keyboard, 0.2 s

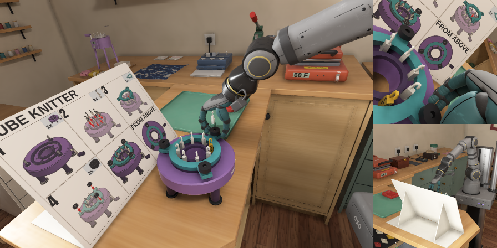R 42 307 457, 1 100 -2, -79 2 62, 37, tips 13 15 104, 17 64 105, 4 64 106. Base. Camera 425, -6 52 85, 99 11 0

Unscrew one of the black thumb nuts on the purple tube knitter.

> r1 w1 e18 x1
